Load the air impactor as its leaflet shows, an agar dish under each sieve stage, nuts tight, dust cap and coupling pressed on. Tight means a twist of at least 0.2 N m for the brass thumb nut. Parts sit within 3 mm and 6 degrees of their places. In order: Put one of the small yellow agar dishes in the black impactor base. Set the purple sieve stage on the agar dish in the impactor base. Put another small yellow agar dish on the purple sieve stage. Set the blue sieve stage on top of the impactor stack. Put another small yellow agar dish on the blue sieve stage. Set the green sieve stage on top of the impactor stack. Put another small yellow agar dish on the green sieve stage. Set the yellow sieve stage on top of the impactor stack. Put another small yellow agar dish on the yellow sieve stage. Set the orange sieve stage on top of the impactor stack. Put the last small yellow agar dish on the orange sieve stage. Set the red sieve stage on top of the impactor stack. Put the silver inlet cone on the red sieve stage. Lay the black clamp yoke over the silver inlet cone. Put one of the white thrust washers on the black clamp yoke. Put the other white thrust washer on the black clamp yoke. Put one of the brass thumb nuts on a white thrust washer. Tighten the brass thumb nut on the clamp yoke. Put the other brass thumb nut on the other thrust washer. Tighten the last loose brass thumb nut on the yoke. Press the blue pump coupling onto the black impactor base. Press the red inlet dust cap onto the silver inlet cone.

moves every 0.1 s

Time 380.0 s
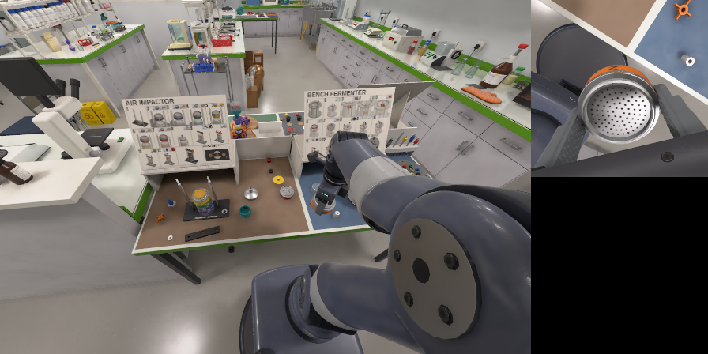C549 R545620331501600500558499581071e533523256 E494549

R447493513
R448493514
R448494514
R447494514
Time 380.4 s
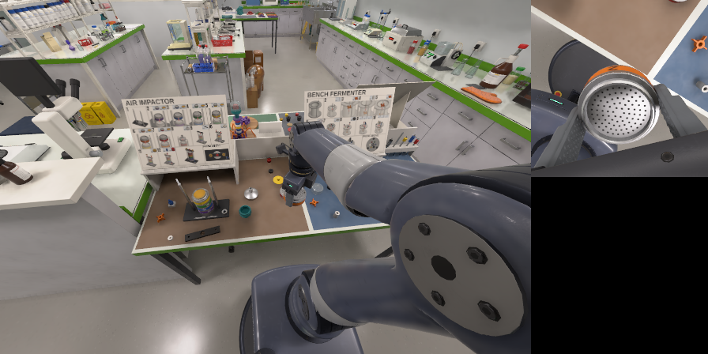C549 R522618337501600500558499581071e536523261 E494549

R447494513
R449495513
R448495514
R447494515500499501500
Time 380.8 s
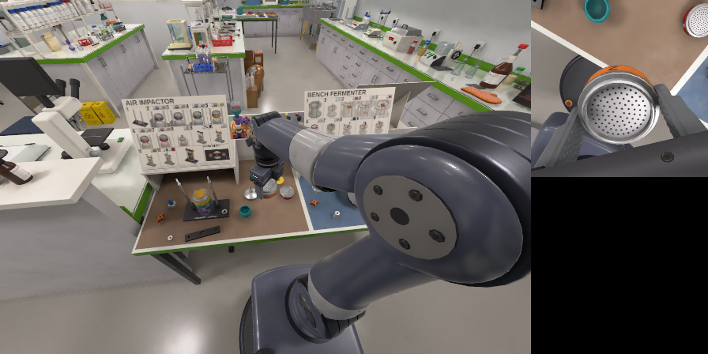C549 R499615343501600500558499582071e533523271 E494549

R447493515
R447493515
R447493515
R448494514
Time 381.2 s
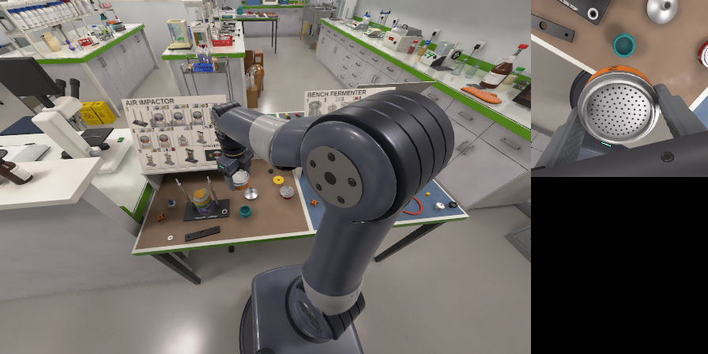C549 R476613349501600500557500582071e524525283 E494549

R448494514
R448494514
R449494514
R448495515
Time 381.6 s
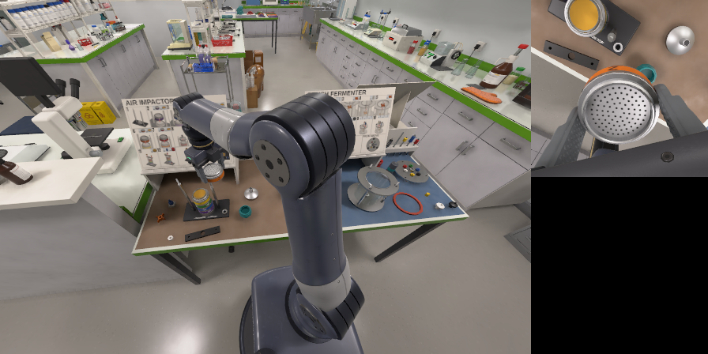C549 R453611355501600500557500582071e511530294 E494549

R449499515
R451505515
R462520512
R473537508
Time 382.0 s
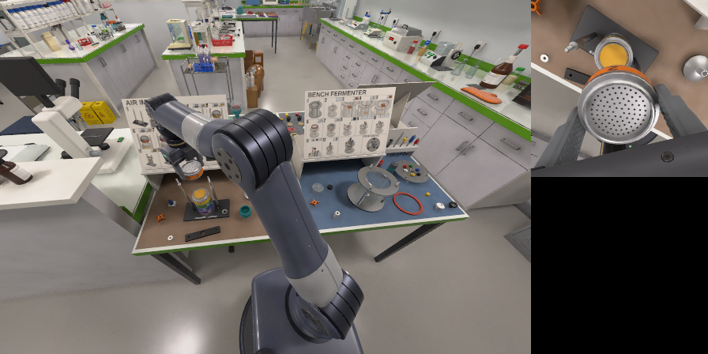C549 R434617361501600500557500582071e496541304 E494549

R487548504
R497550500
R502546499
R502539499
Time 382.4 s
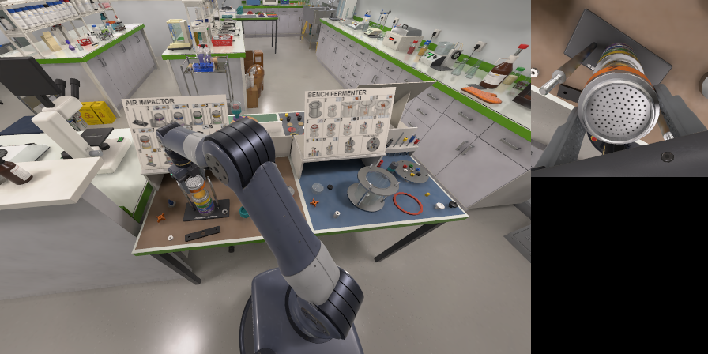C549 R432638362500600500557500582071e490547308 E494549

R502530499
R501522499
R501511499
hold
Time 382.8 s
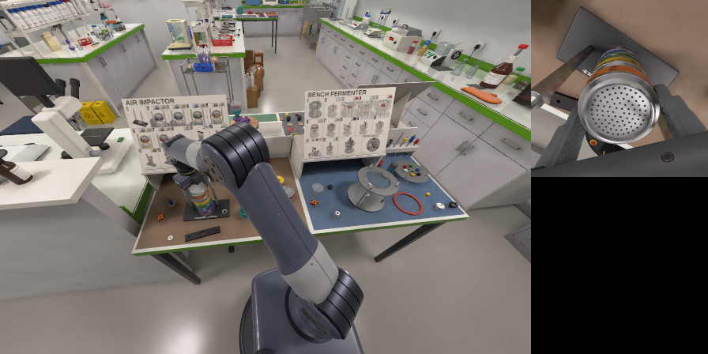C549 R432646362500600500557500582071e488550310 E494549

hold
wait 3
R501498499
R502497499
hold
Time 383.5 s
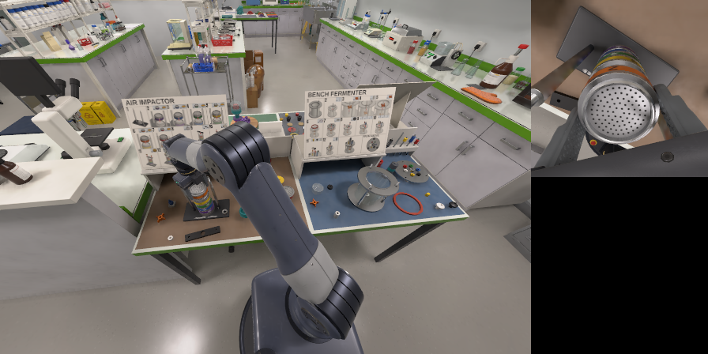C549 R432646362500600500557500582071e488550310 E494549

hold
R501499499
hold
R500502499
R500507499
R500510499
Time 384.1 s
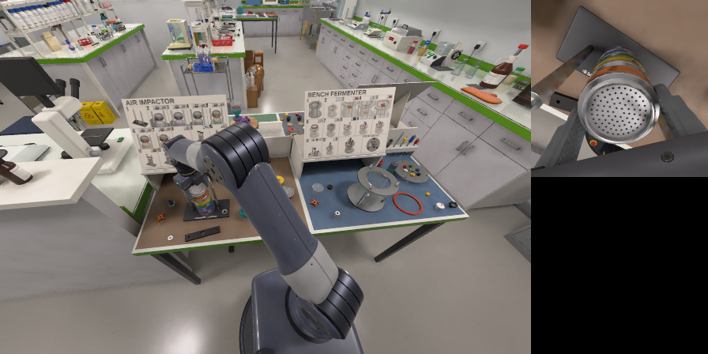C549 R432648362500600500557500582071e487550311 E494549

R501510499
R501506499
R501502499
hold
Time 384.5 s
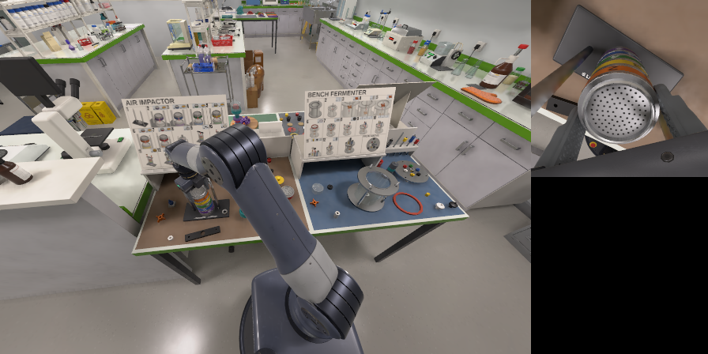C549 R431651361500600500557500582071e486551311 E494549

hold
R501500499500499500515
hold
hold
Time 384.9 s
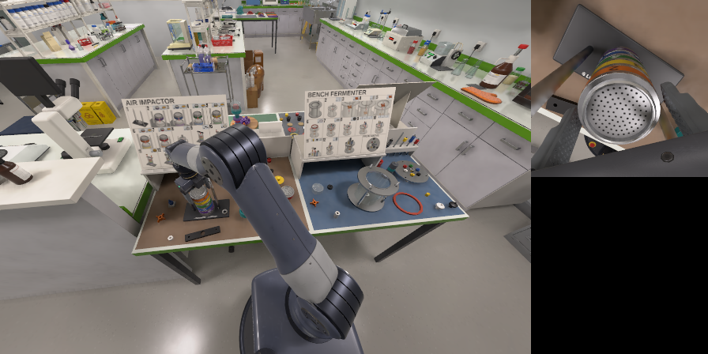C549 R431651361500600500557500582086e486551311 E494549

hold
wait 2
R501485499
R503471499
R510458499
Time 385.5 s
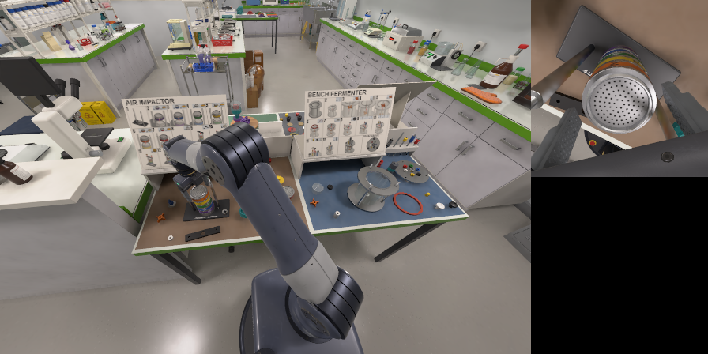C549 R432645361500600500557500582086e488549310 E494549

R520454498
R535462495
R548477494
R555487495
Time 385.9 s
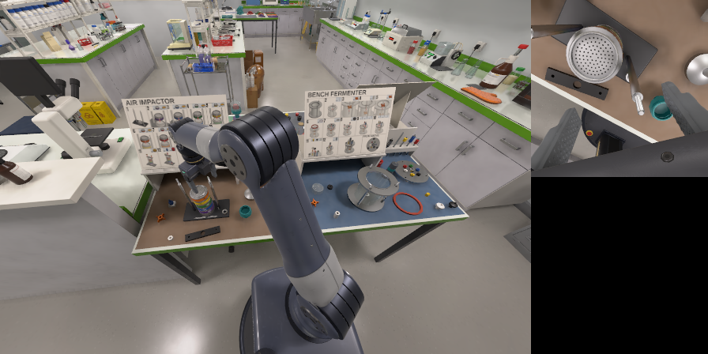C549 R446630360500600500557500582086e500538303 E494549

R557494495
R558497494
R558497494
R559497493
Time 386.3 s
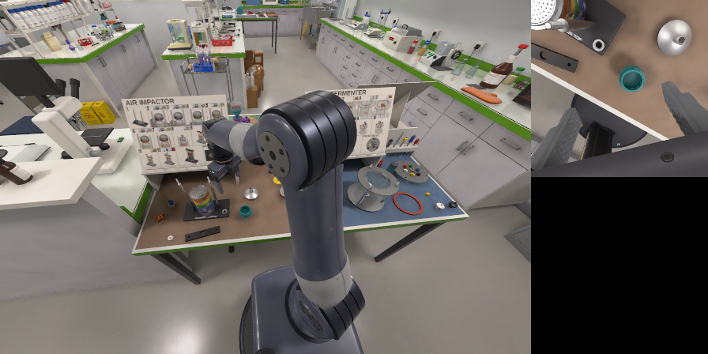C549 R470628358500600500557500582086e514530296 E494549

R557498492
R555497490
R554496489
R555496487
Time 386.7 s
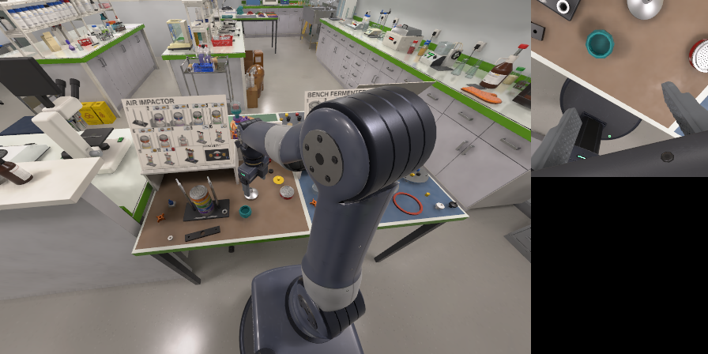C549 R494627354499600500557500582086e525526287 E494549

R555496486
R555496484
R554497483
R553498482
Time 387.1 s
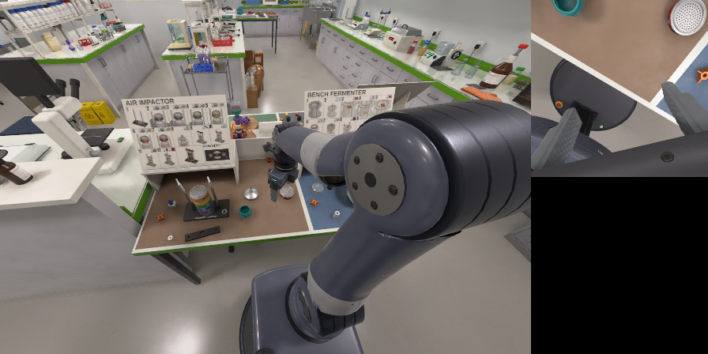C549 R517626347499600500557500582086e533523276 E494549

R553498482
R553497481
R553497480
R553498480
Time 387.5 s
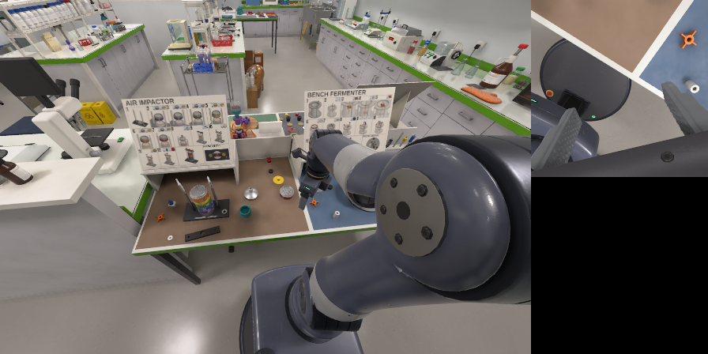C549 R540625338499600500557500582086e535523266 E494549

R553498480
R553498478
R551499477
R550499476
